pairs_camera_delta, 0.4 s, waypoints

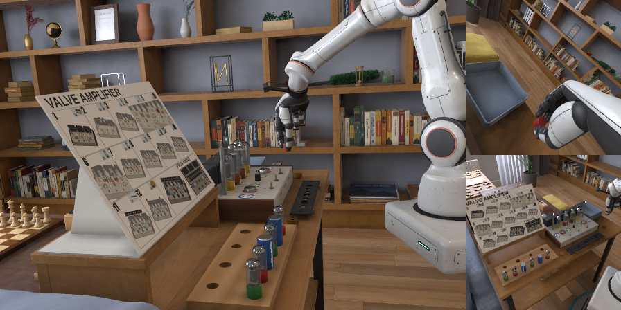R 187 -43 1599, 6 98 20, -14 -19 97, 16, tips 21 46 177, 34 83 178, 9 83 178, -14 59 81, -31 59 73. Base. Camera 1178, -6 -98 -20

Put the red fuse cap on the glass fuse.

position x=-24 y=-6 z=-83 rotation rx=-0.1 ry=+4.1 rz=+0.7 grip=-15 thumb thumb_x=+2 thumb_y=+14 thumb_z=-4 index index_x=-2 index_y=-9 index_z=-3 middle middle_x=+0 middle_y=-8 middle_z=-3 ring ring_x=+0 ring_y=+2 ring_z=-1 little little_x=+0 little_y=+0 little_z=-1 | base forward=+0 left=+0 turn_left=+0.0
